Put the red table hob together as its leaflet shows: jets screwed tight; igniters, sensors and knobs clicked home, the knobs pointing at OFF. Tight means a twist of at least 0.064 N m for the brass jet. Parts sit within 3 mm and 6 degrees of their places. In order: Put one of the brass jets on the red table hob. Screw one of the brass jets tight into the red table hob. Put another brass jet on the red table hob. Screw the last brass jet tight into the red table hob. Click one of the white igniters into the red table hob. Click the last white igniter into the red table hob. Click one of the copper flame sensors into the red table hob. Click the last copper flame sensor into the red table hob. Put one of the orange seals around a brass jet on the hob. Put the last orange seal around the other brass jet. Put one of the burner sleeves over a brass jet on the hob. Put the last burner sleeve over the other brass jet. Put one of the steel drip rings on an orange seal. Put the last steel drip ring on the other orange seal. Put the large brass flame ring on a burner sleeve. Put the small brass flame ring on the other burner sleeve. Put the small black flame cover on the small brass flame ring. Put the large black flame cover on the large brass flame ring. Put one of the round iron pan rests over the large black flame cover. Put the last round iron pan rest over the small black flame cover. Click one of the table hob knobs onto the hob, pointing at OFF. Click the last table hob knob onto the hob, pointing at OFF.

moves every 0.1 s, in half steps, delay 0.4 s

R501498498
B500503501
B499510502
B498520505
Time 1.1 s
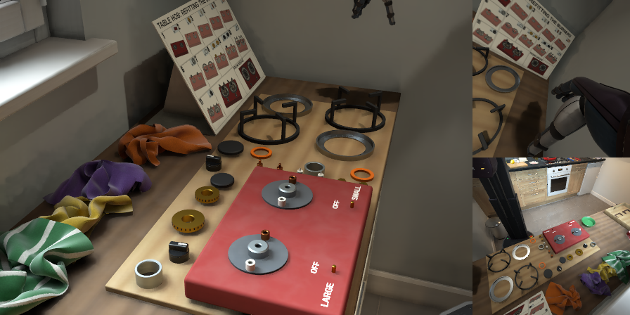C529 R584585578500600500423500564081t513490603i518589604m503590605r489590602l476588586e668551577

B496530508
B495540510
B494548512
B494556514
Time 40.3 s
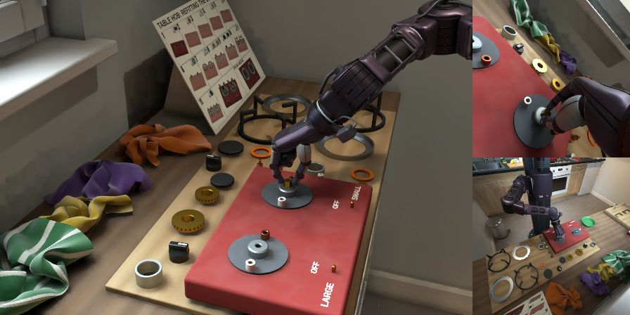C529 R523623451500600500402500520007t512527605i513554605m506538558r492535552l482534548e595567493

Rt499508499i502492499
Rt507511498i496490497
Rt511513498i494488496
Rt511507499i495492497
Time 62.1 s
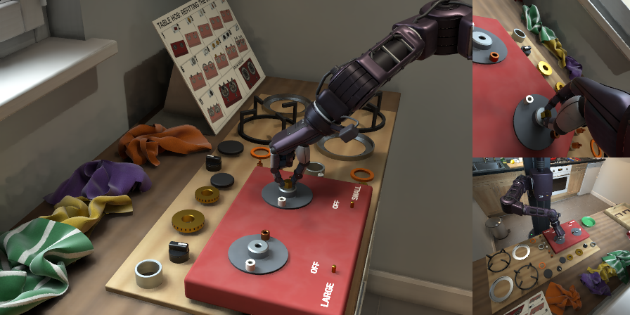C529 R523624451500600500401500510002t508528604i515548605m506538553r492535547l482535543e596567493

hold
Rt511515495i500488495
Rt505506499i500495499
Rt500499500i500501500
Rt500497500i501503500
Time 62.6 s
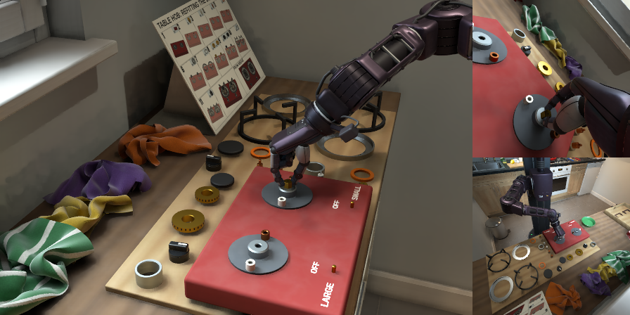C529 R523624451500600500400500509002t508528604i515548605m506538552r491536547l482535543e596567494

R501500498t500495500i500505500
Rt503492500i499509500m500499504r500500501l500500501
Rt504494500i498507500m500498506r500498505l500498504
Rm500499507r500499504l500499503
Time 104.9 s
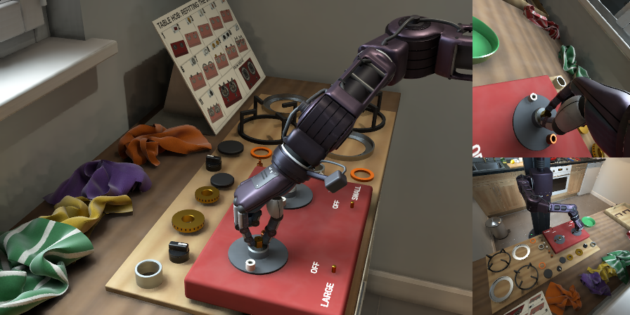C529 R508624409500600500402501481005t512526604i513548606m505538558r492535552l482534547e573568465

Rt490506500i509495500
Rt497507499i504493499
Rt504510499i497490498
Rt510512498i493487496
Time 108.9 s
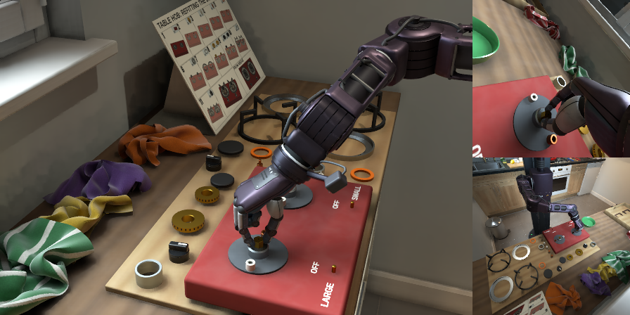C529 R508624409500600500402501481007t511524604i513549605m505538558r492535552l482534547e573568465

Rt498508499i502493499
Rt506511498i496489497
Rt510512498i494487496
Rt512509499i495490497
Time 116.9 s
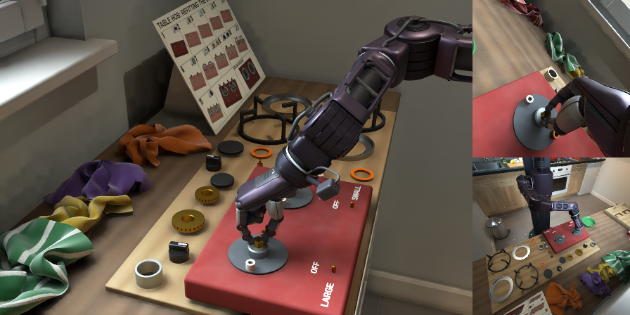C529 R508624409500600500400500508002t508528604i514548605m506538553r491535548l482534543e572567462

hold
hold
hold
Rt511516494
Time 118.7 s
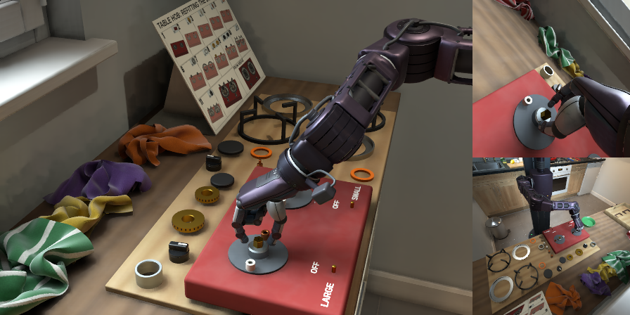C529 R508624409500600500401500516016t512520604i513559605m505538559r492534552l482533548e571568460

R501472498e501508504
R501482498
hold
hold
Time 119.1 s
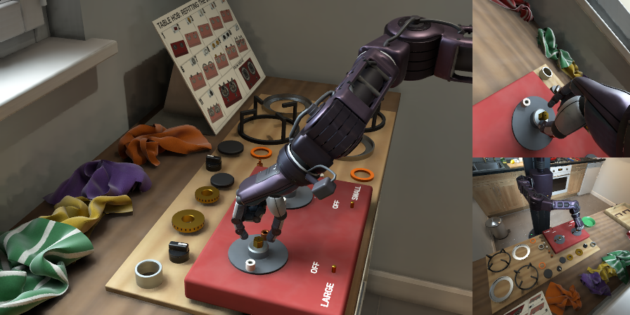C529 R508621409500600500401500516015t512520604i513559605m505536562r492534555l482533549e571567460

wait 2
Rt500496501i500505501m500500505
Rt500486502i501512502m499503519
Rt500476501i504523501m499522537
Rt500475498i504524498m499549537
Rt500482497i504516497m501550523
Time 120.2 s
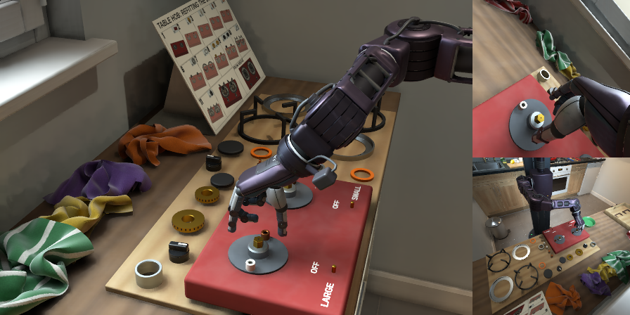C529 R508618409500600500401500516056t512499606i516581607m504555599r492534555l482533550e571567461

hold
R504492506
R510486516t500509501i500495501m500495499e506476514
R518486537500498500500t500516501i500488501m500489499e518460537
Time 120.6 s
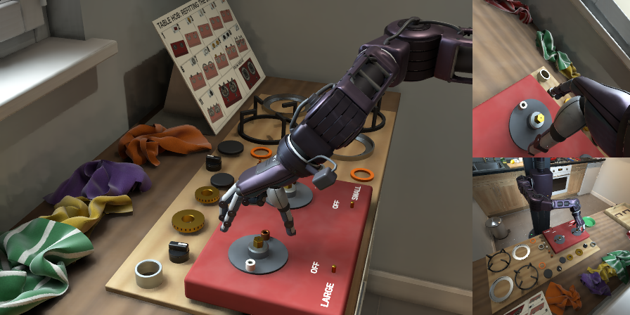C529 R508618409500600500401500516081t512490603i520588605m505588606r492534555l482533550e571567461

R528492557500496500500t500515501i500488501m500489500e530460558
R540498580500494500500t500512500i500492499m500488500e544476579
R549498591500492500500t500513500i500493499m500488500e556488589
R551498598501490498500t500514500i500491499m500488500e565496592
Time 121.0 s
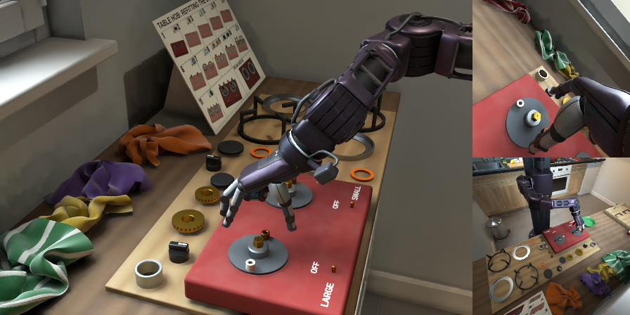C529 R509617411500600500401500516079t512494604i520585606m505586605r492534555l482533550e572566462

R551498598501488498500t500507500i500489500m500488500
R551500598501488498500t500504500i500488500m500490500
R552502599500488500500t500503500i500495500m500495500
R552504599500488500500i500495500m500497500
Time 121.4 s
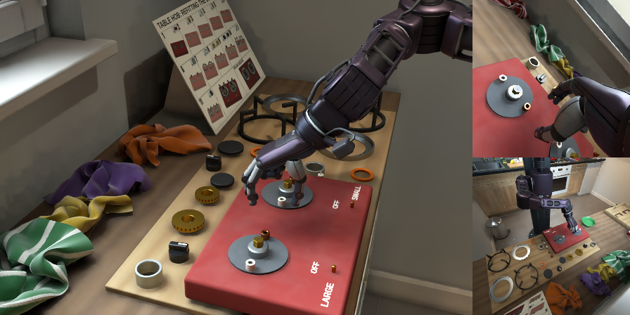C529 R517616427499600500401499512047t512512605i520573605m505571605r492534555l482533550e580560476

R552508599500488500500t501504499m500498499
R551518598501490498500t500499500i500499500m501500500
R547530595503492499500t501506499i500497499m500496499
R540540584503492499500t500499501i500499500m500500501
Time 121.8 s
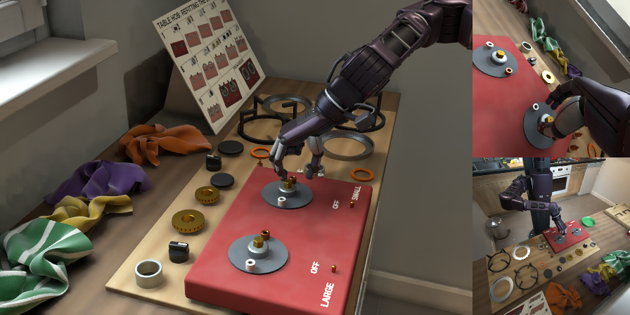C529 R527616447500600500400500503030t512518605i520561605m505560605r492534555l482533550e595561493

R534544570
R525538548500496500500e539514515
R516530528t500499500e525508508
R507516511
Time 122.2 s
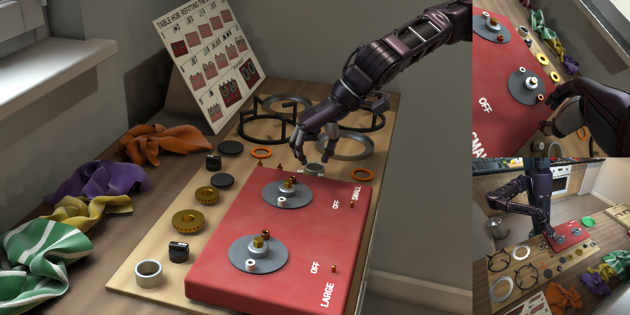C529 R537621466500600500400500497024t513522604i520558605m505558605r492534555l482533550e614564504

hold
R501500498
hold
hold
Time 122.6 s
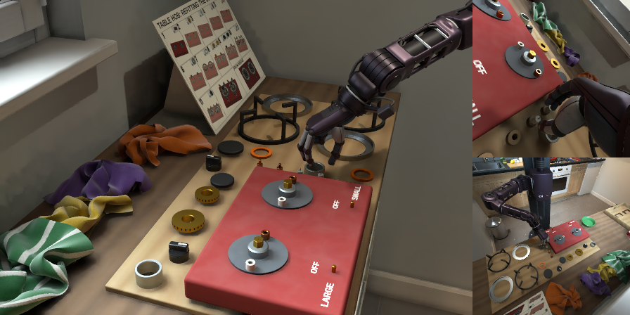C529 R542628475500600500400500494026t513520605i520558605m505559606r492534555l482533550e622567507

hold
R499510496
R499522496
R499530497
R498530499
R498524499
R499514497
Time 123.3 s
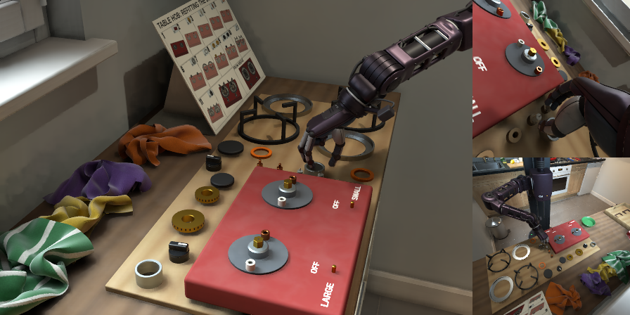C529 R542629475500600500400500494026t513520605i520558605m505559606r492534555l482533550e623567507

R501508498
R501504498
hold
hold
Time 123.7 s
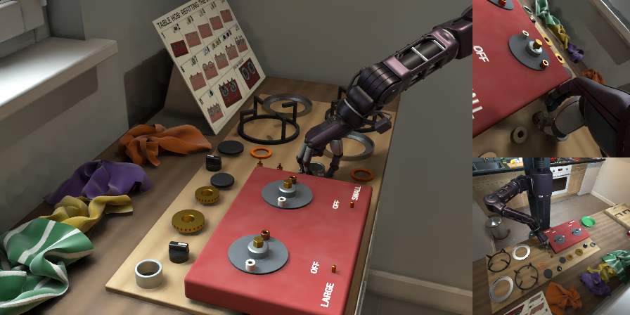C529 R541635475500600500400500494026t513520605i520558605m505559606r492534555l482533550e622571507

Rt500506500i500495500m500494500
hold
Rt500506500i500495500m500494500
Rt500505500i500495500m500494500
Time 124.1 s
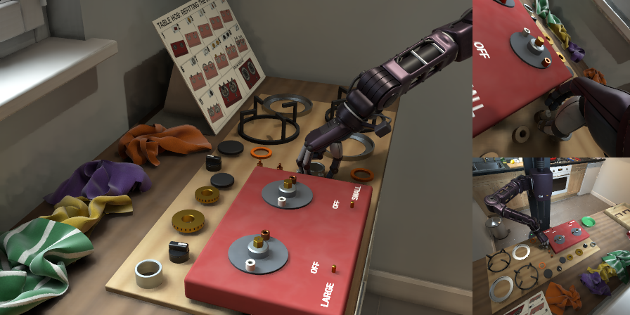C529 R541636475500600500400500494026t513520605i520558605m505559606r492534555l482533550e622572506

Rt500505500i500495500m500494500
Rt500505500i500494500m500494500
Ri500494500m500494500
Rt500500499i500494500m500494500
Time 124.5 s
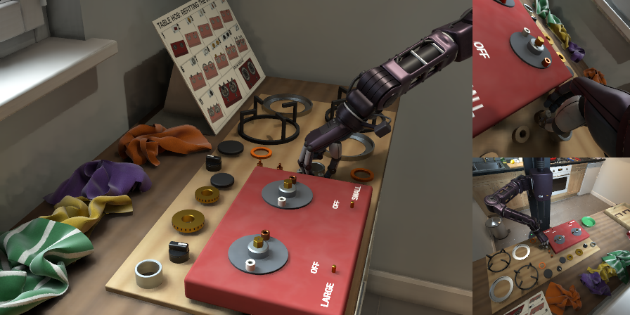C529 R541636475500600500400500494016t513525605i520554605m505553606r492534555l482533550e622571506

Rt500506498i499498499m500498498
Rt501512496i499497498m500497497r500500499l501500499
Rt502517494i498496497m500496496r500500497l501500498
Rt502515495i499494497
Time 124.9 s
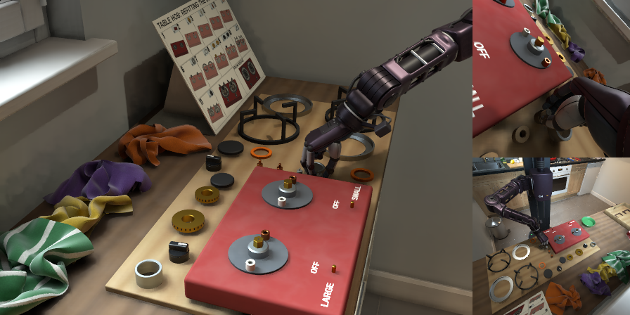C529 R541636475500600500400500494006t513528605i520548606m505547606r492534555l482533550e622571506

Rl501500498
Rm499494497r500500498l501500498
Rt501513496r500500498
Rr500500498l500500498
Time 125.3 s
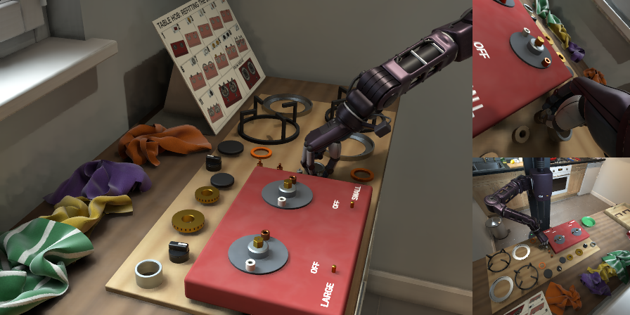C529 R541636475500600500400500494004t513530604i520548606m506546605r492534554l482533549e622571506

hold
Ri498493498r500500498l500500498
hold
hold
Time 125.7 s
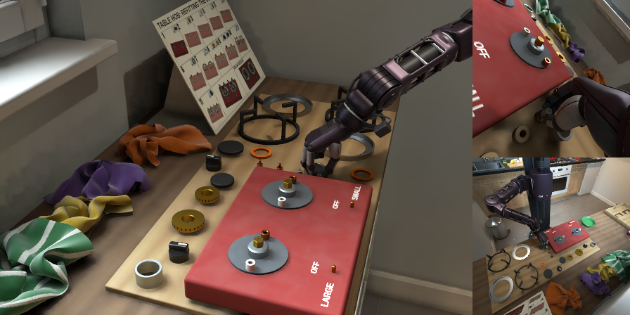C529 R541636475500600500400500494004t513531604i521548605m505546605r492534551l483533546e622571506

Rr500501498l500501499
R501494498
R501480496
R498462493
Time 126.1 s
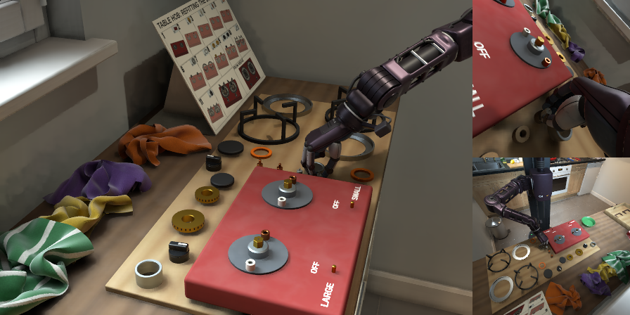C529 R541636475500600500400500494004t513531604i521548606m505546605r492534549l482533544e622571506

R495442484
R488428471t502513496i498492497m500495498r499501499l500501499
R481434454e473462491
R474450437e455470483
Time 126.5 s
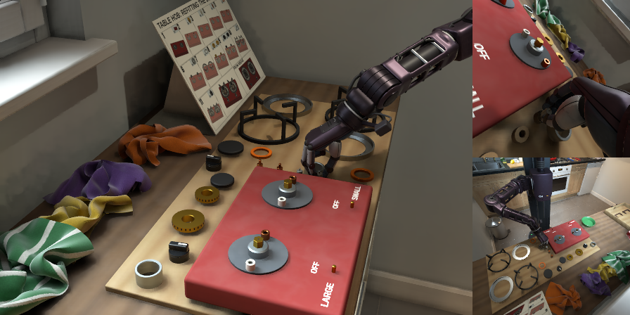C529 R541635475500600500400500494004t513531604i520548606m505546605r492535548l482534543e622571507

R465464419499500502500e437478474
R458470407
R454476399499500504500
R454480399501500504500
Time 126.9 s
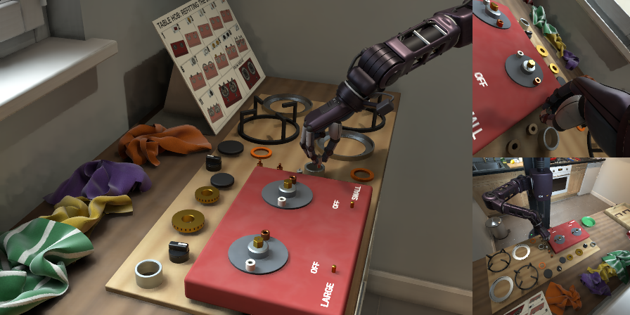C529 R539622471500600500400500494004t513531605i520548606m506546605r491535547l482535543e619565506

R454486399501500504500
R454490399501500504500e424498442
R454494399498500506500e428498437
R454494401
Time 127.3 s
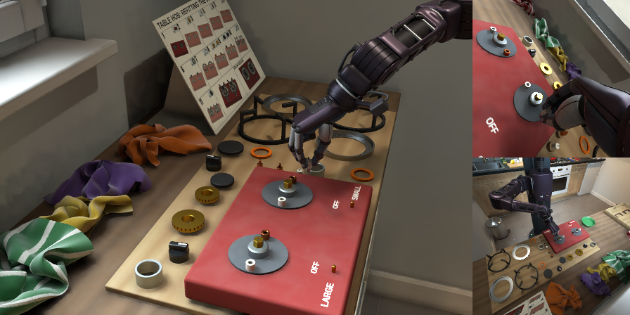C529 R531616454499600500400499494004t513531605i520548606m506546605r491536547l482535543e606562500

R454494399501500504500
R455492397501500504500
R456494396
R458498402499500504500e448502412
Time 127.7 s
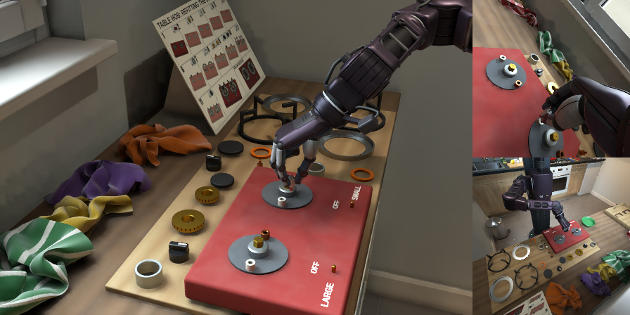C529 R522614435496600500400496494004t513531605i520548606m506546605r491535547l482535543e590561488

R462512414e461516425
R469524431501500504500e469540438
R481532454e486560460
R491528474e494554479
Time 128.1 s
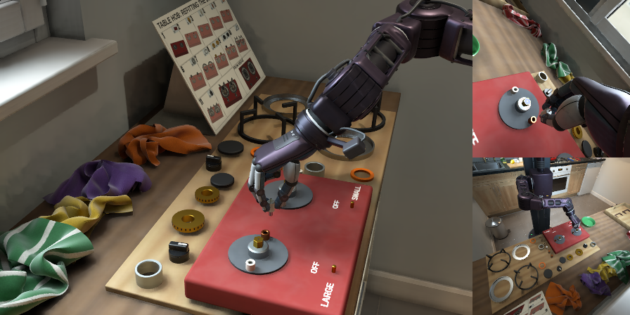C529 R512613415494600500400494494004t513531605i520548606m506546605r491536547l482535543e577562473

R499518491e500534494
R501508498
hold
hold
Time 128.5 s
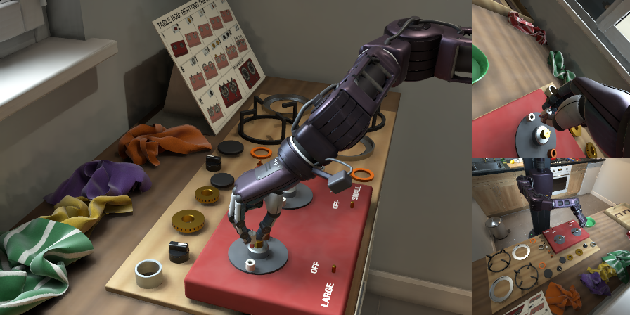C529 R506617401492600500400492494004t513531605i520548606m506546605r491536547l482535543e571569460

hold
R504502499
R506504500
R507508498
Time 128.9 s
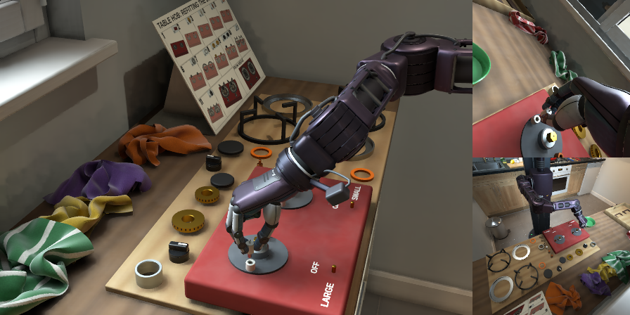C529 R505619400492600500400492494004t513531605i520548606m506546605r491536547l482535543e570573458

R505510497
R503512497
R501510498
R501510498
R503510499
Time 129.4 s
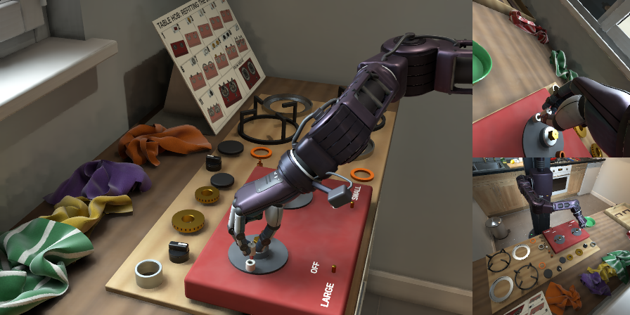C529 R506620400492600500400492494004t513531605i520548606m506546605r491536547l482535543e571573459

R503514499
R502518501
R500522500
R501500498
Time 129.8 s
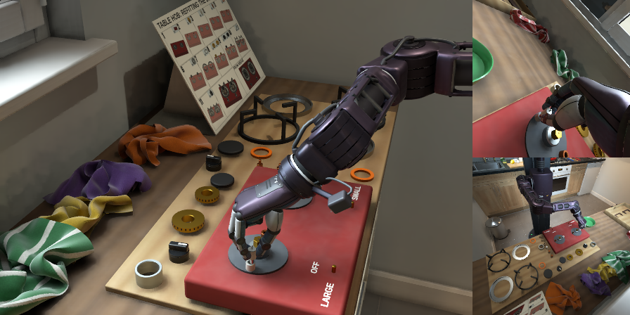C529 R506622400492600500401492494003t513531605i520548606m506546605r491536547l482535543e571575459

Rt501512495i498493497m499494497r500501500
hold
hold
hold
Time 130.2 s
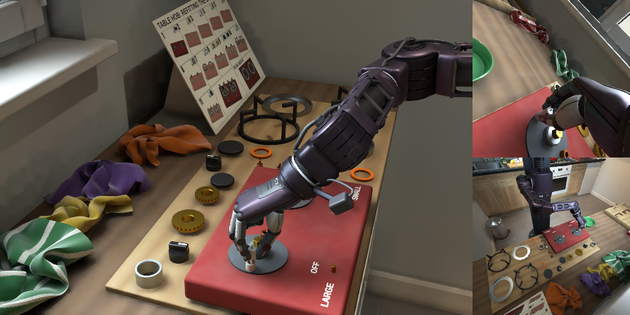C529 R506622400491600500401491494003t513531604i520548606m506546605r491536547l482535543e571575459

hold
R502496501
R502492501
hold
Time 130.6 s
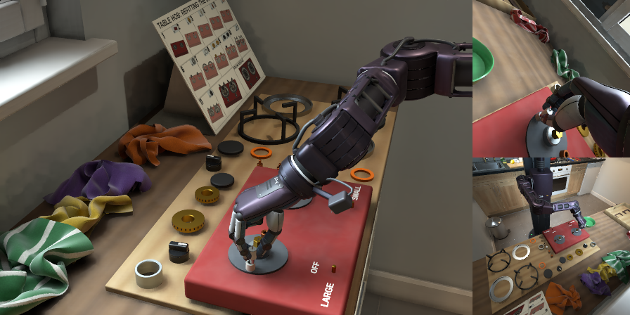C529 R507622400492600500400492494003t513531604i520548605m505545605r491536547l482535543e571575459

hold
hold
R501500498498500499500
R498502499494500500500
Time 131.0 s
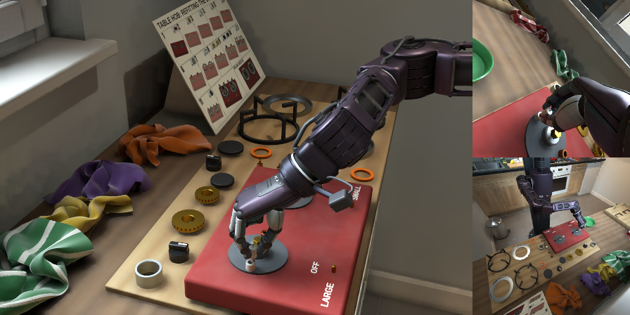C529 R507621400492600500400492494003t513531604i520548605m505545605r491536547l482535542e571575459

R496504501489500501500
R496504501
R498506499
R501506498
R503506499
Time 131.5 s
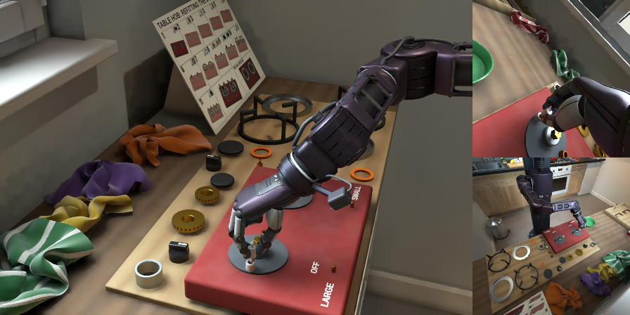C529 R506622400492600497400492495003t513531604i520548605m505545605r491536547l482535542e571575459

hold
hold
R499498497
R501496498
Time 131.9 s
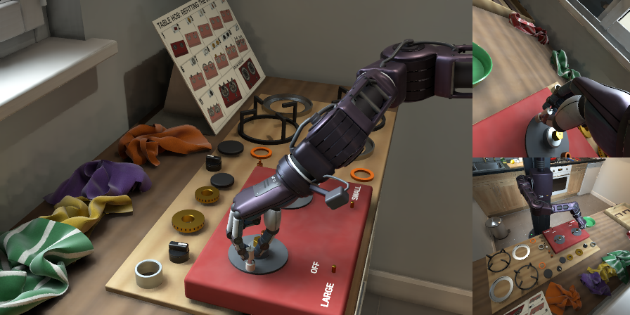C529 R506622400492600495401491495003t513531604i520548605m505545605r491536547l482535542e572577460

hold
hold
hold
hold
